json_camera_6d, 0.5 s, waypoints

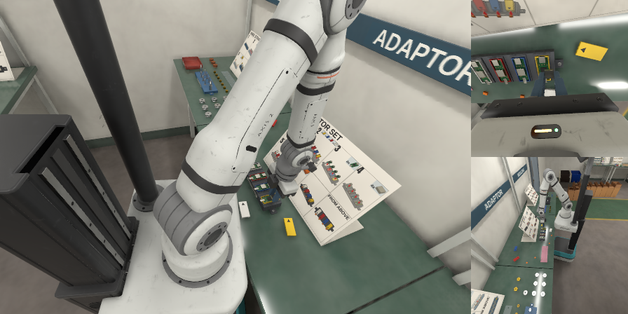R 135 136 744, -15 68 72, 33 72 -61, 18. Base. Camera 1480, 7 -71 -70
{"arm": {"position": [0.135, 0.136, 0.744], "rotation": [0.933, -0.146, 0.329, 0.328, 0.721, -0.610], "gripper": 0.018}, "base": [0.000, 0.000, 0.000]}

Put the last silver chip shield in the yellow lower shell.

{"arm": {"position": [0.126, 0.140, 0.765], "rotation": [0.933, -0.138, 0.331, 0.322, 0.729, -0.604], "gripper": 0.001}, "base": [0.000, 0.000, 0.000]}
